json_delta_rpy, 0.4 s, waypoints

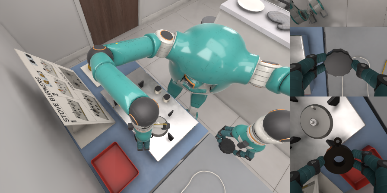R 527 -155 151, -1 0 -100, 90 44 -1, 49, tips 0 -33 145, 12 32 146, -12 33 147. L 438 154 165, 0 0 -100, 50 87 0, 45, tips 0 32 145, 12 -30 146, -12 -31 146. Base. Camera 664 -113 721, -46 -15 -88, -38 92 4

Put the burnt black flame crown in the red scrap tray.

{"right": {"position": {"x": 119.7, "y": -53.5, "z": -10.9}, "rotation": {"roll": -0.3, "pitch": -0.2, "yaw": 11.4}, "grip": 0.27, "thumb": {"thumb_x": 0.0, "thumb_y": 23.1, "thumb_z": -6.2}, "index": {"index_x": 0.0, "index_y": -18.1, "index_z": -4.1}, "middle": {"middle_x": 0.0, "middle_y": -19.1, "middle_z": -4.2}}, "left": {"position": {"x": -0.1, "y": 0.2, "z": 0.6}, "grip": 0.25, "thumb": {"thumb_x": 0.0, "thumb_y": -19.1, "thumb_z": -5.0}, "index": {"index_x": 0.0, "index_y": 13.8, "index_z": -4.0}, "middle": {"middle_x": 0.0, "middle_y": 16.9, "middle_z": -4.0}}, "base": {"forward": -0.1, "left": 0.0, "turn_left": 0.0}}
